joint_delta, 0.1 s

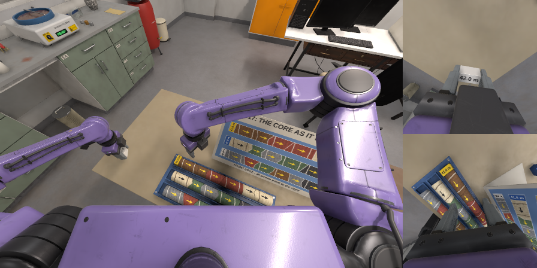R joints 107 17 77 116 -51 -95 -99, 346 15 204, 2 -5 -100, 70 -72 5, 58. L joints 135 88 24 122 -76 -85 -22, 380 380 87, 0 0 -100, -99 -15 0, 46. Torso joints 846. Base. Head 0 59. Camera 118 0 696, 52 0 -86, 0 -100 0

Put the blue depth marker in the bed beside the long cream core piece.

R566576505460620437514500 L499498499500499503500487 T501 B500500500
